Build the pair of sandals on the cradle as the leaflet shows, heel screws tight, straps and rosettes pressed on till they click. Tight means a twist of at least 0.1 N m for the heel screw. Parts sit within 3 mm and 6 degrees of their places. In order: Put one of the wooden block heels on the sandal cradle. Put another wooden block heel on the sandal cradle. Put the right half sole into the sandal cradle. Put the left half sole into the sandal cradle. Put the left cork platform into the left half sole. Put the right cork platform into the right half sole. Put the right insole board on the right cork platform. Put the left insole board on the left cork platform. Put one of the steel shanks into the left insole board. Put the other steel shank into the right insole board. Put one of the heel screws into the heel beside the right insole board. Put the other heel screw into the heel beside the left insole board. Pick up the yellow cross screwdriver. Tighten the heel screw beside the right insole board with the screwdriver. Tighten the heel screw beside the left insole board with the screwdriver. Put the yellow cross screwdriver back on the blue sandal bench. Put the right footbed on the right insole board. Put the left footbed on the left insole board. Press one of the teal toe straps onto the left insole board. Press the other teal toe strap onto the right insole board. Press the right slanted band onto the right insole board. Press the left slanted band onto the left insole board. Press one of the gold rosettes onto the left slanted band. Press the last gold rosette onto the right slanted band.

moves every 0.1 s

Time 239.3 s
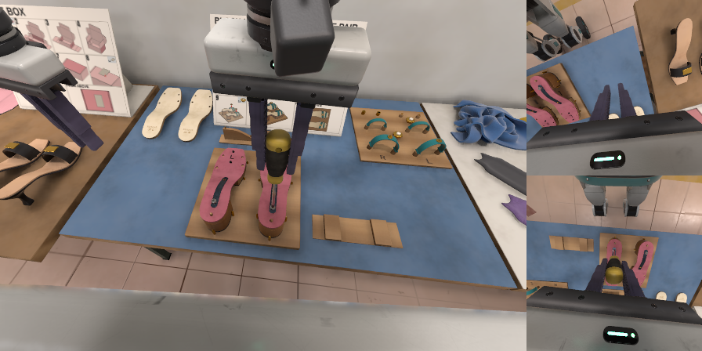C555 R509563302500600498403500523032e582507298 L415579321499600500404499528019e374522263 E503555

R500504500500529500500
R499504500500529500500
R499504500500529500500
R501504500500529501500
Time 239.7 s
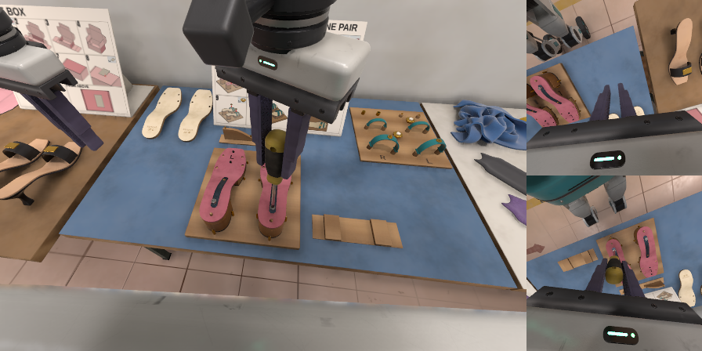C555 R509563301499600498421501562032e582504297 L415579321499600500404499528019e374522263 E503555

R501504500500529501500
R499503500500530500500
R500504500500530500500
R500504500500529500500
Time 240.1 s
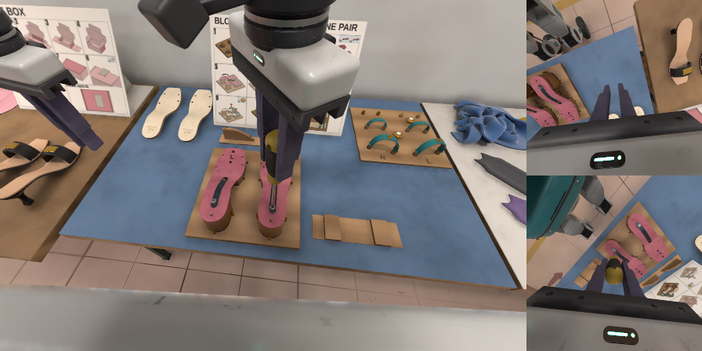C555 R510563300498600499455500589032e582501296 L415579321499600500404499528019e374522263 E503555

R501504500500529501500
R500504500500529500500
R500503500500529500500
R500504500500529500500
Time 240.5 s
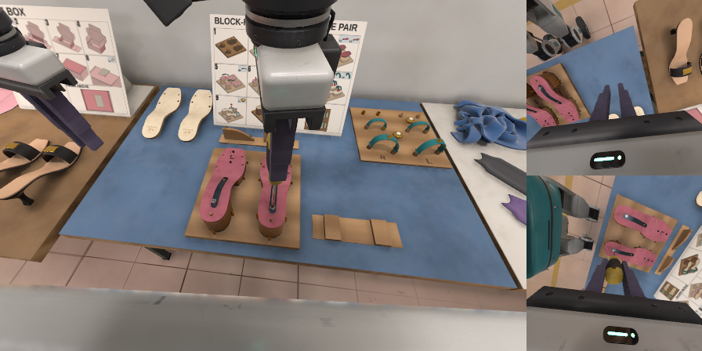C555 R509563299498600500497500600032e582498294 L415579321499600500404499528019e374522263 E503555

R500504500500529500500
R500504500500529500500
R500504500500529500500
R500504500500529500500
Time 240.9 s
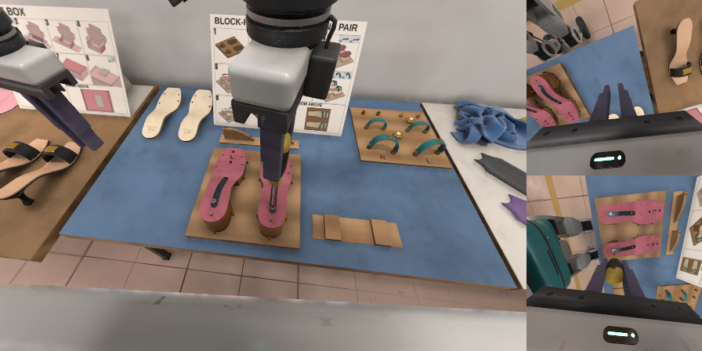C555 R509563299498600501539500592032e582495292 L415579321499600500404499528019e374522263 E503555

R500504500500529500500
R500504500500529500500
R500504500500529500500
R500504500500529500500
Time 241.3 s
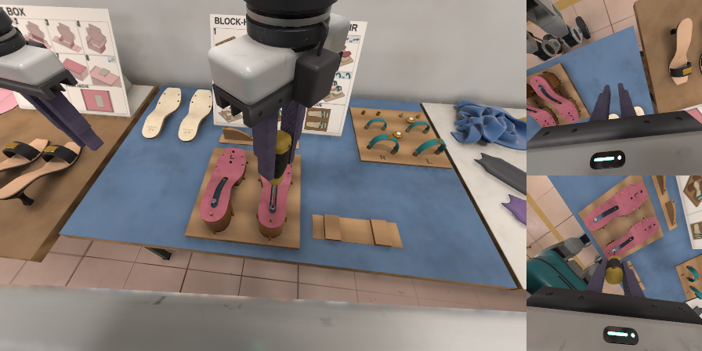C555 R508563298498600502574500567032e582492290 L415579321499600500404499528019e374522263 E503555

R500504500500529500500
R500504500500529500500
R500504500500529500500
R500504500500529500500
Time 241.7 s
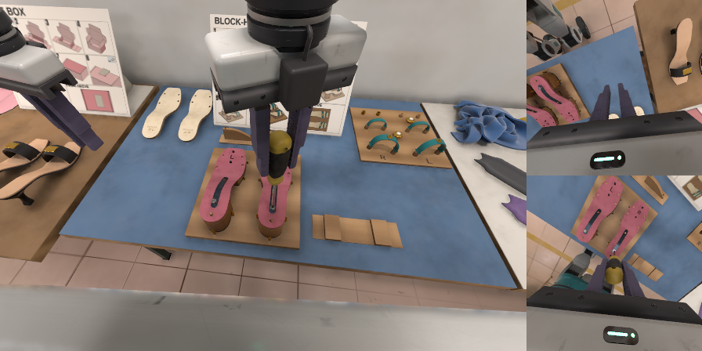C555 R507563299499600502596500530032e581489288 L415579321499600500404499528019e374522263 E503555

R500504500500529500500
R500504500500529500500
R500504500500530500500
R500504500500529500500
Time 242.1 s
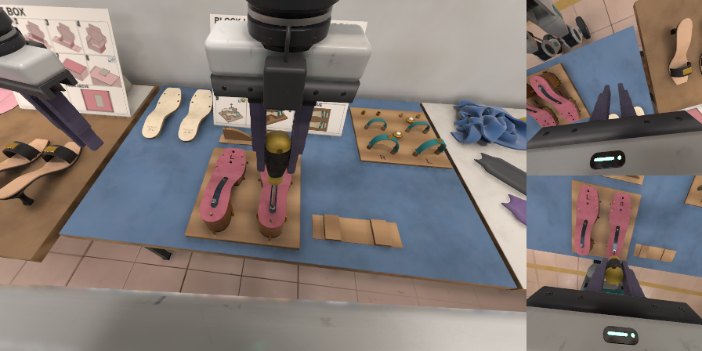C555 R507563299500600502599500486032e581485285 L415579321499600500404499528019e374522263 E503555

R500504500500529500500
R500504500500529500500
R500504500500529500500
R499504500500529499500
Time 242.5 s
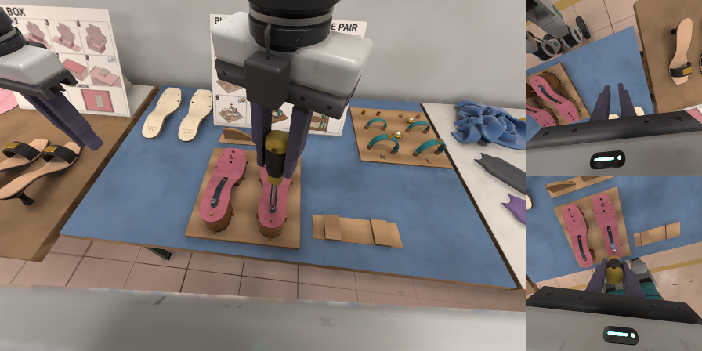C555 R506563300501600502584500446032e579481282 L415579321499600500404499528019e374522263 E503555

R500504500500529500500
R501504500500529500500
R501504500500529500500
R499504500500529499500
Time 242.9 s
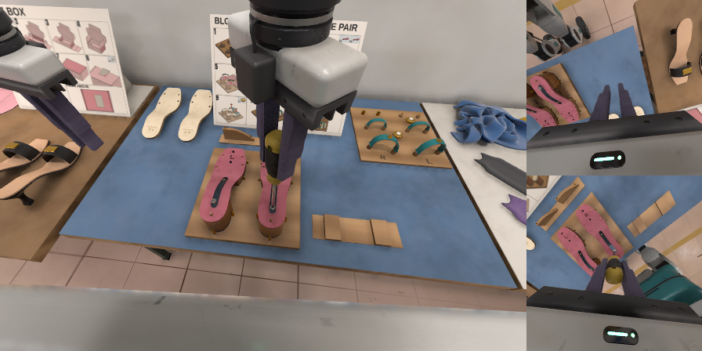C555 R506563301502600501554500416032e578478279 L415579321499600500404499528019e374522263 E503555

R499504500500529499500
R501504500500529500500
R501504500500529500500
R501502500500523500500
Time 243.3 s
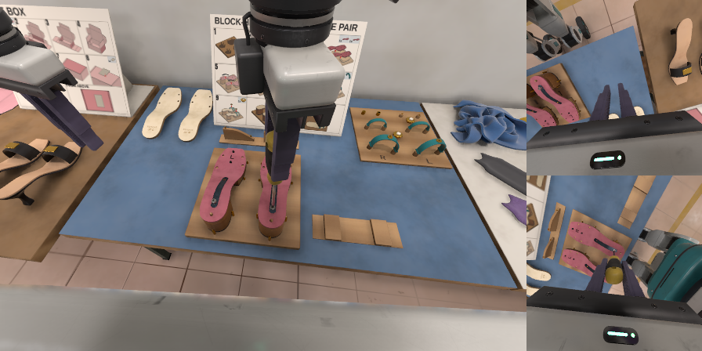C555 R506563301502600500513500401032e575474274 L415579321499600500404499528019e374522263 E503555

R500499500
R499499500500500499500
R501499500500496500500
R501499498501496500500
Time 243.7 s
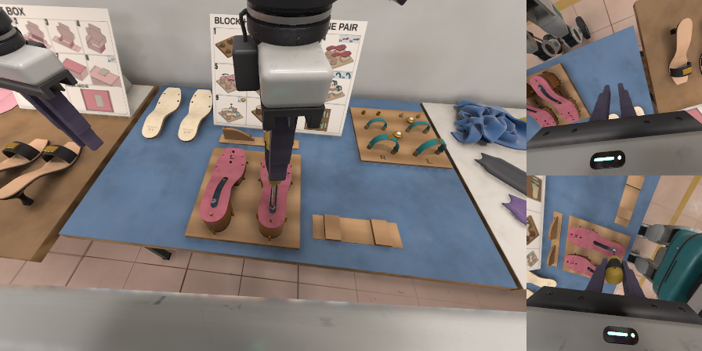C555 R506563301502600500507500400032e575473274 L415579321499600500404499528019e374522263 E503555

R500498498
R499497499
R500497500
hold
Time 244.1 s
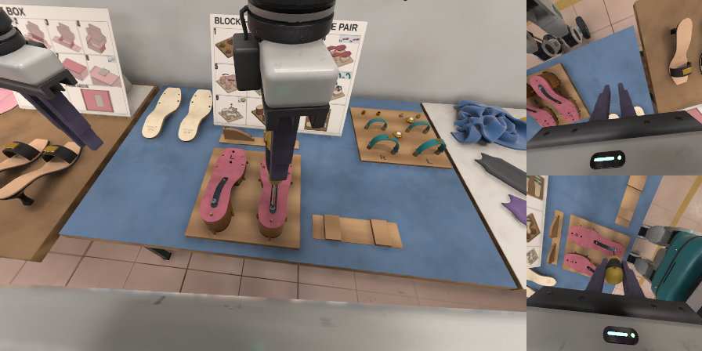C555 R506562301503600501509501400032e575473273 L415579321499600500404499528019e374522263 E503555

R500499500
hold
hold
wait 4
R500500500500498500500
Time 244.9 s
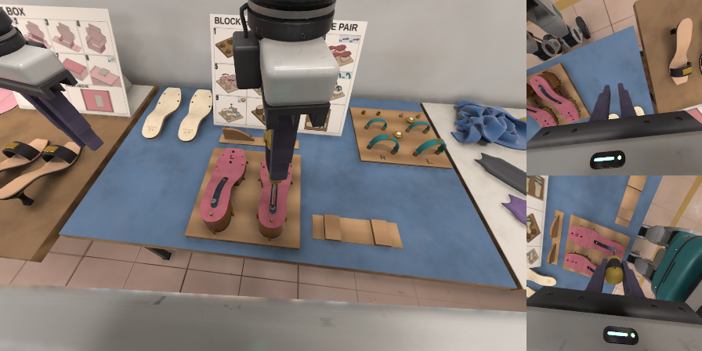C555 R506562301503600501509501400032e575473273 L415579321499600500404499528019e374522263 E503555

R500500500500483500500
R500499501499465500500
R500500501499457500500
R500500500500456500500
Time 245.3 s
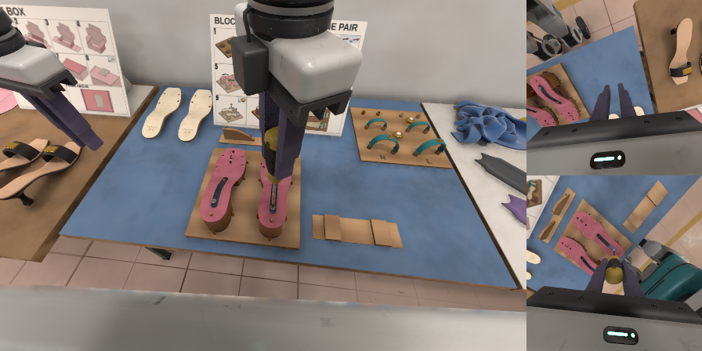C555 R506562300502600501550500413032e577477278 L415579321499600500404499528019e374522263 E503555

R500500500500455500500
R500500499500455500500
R501500500500456501500
R501500500500455501500
